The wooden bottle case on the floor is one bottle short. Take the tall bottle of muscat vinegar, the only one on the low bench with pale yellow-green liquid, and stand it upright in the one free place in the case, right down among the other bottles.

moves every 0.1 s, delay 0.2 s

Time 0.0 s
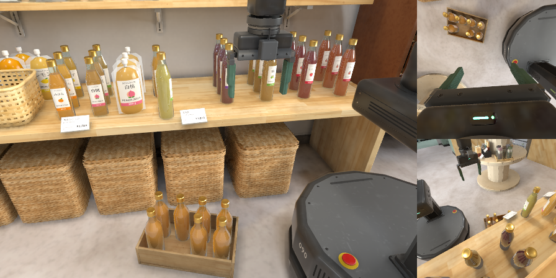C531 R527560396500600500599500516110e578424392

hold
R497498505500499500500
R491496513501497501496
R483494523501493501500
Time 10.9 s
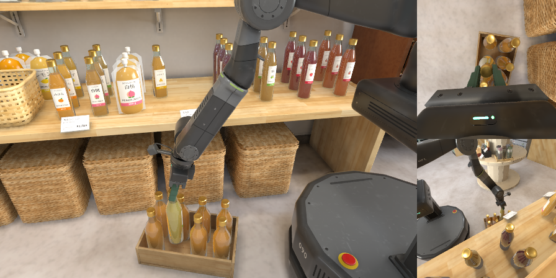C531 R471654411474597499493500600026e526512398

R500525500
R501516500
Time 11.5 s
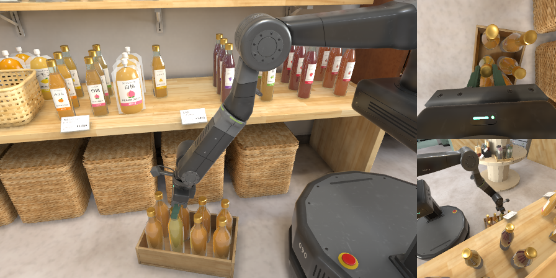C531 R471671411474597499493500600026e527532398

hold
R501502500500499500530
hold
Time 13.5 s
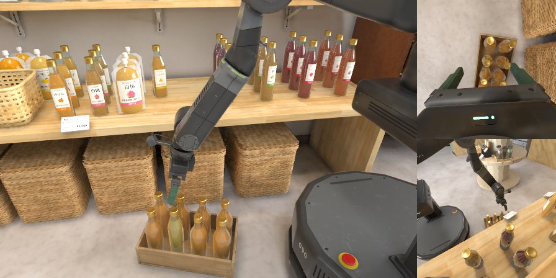C531 R471643411474596498492500600110e527505398

hold
hold
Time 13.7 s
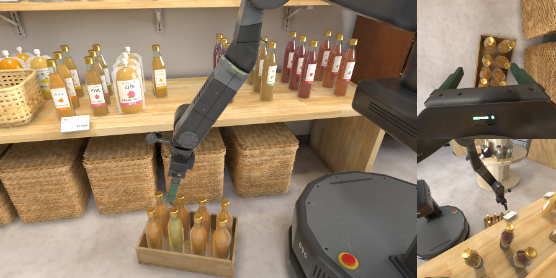C531 R471642411474597498492500600110e527503398

hold
hold
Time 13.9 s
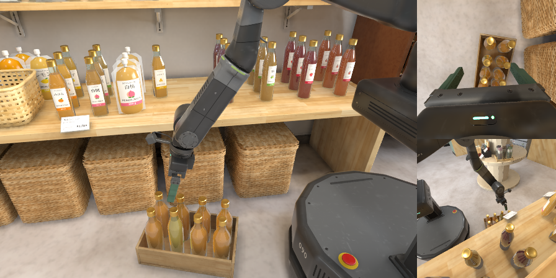C531 R471642411474597498492500600110e527503398

hold
hold
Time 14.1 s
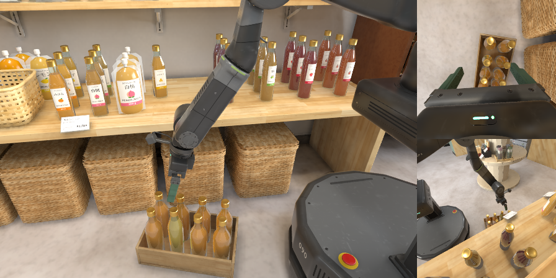C531 R471642411474597498492500600110e527503398

hold
hold
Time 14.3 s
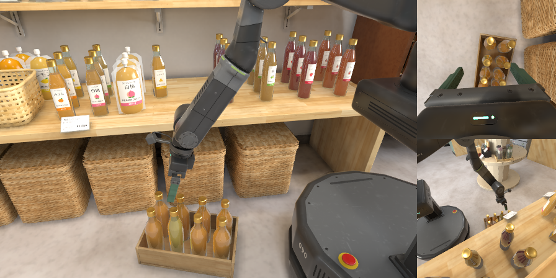C531 R471642411474597498492500600110e527503398

done
